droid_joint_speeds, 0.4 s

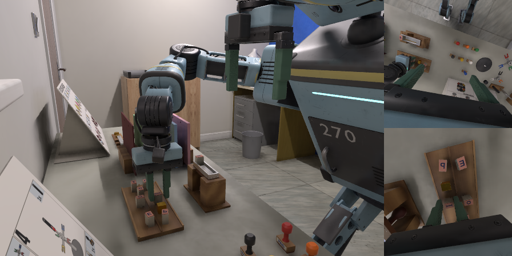R joints -43 141 63 100 98 -70 152, 534 -215 37, 0 0 -100, 100 -8 0, 27. L joints 141 9 -72 91 -71 110 -92, 432 -6 313, 0 0 -100, 0 100 0, 110. Torso joints 311. Base. Camera 735 349 365, -45 -86 -26, -89 46 -1

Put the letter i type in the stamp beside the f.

[0.00, 0.01, 0.00, -0.02, 0.01, 0.00, -0.02, 1.00, 0.00, 0.00, 0.00, 0.00, 0.00, 0.00, 0.00, 0.00, 0.000, 0.000, 0.000, 0.000]
